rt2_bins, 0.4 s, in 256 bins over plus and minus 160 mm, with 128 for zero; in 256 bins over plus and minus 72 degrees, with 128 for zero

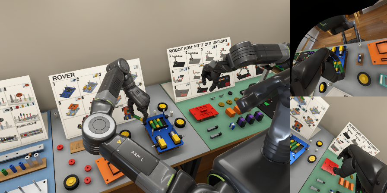R 425 -130 242, 0 0 -100, 99 -11 0, 18, tips 15 24 124, 15 70 125, 7 43 74, -10 40 66, -21 39 59. L 495 168 137, 0 0 -100, 88 47 0, 29, tips 14 -16 124, 15 -75 125, 6 -45 63, -10 -43 56, -22 -42 51. Base. Camera -50 439 758, 67 -37 -64, -48 -88 0

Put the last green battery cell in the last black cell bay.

0 128 128 128 128 128 128 206 128 128 128 128 128 128 128 128 128 128 128 128 128 128 128 120 84 125 128 128 100 220 128 128 128 128 128 128 128 128 128 128 128 128 128 128 128 128 128 128
